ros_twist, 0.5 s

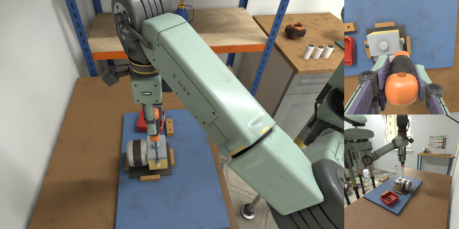R 677 -99 253, 0 0 -100, 24 97 0, 31. Camera 710 239 632, -16 -67 -73, -97 23 0

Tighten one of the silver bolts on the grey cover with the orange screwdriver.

twist: {linear: {x: -0.008, y: -0.005, z: -0.001}, angular: {x: -0.01, y: 0.00, z: -2.22}}
gripper: {position: 0.020}
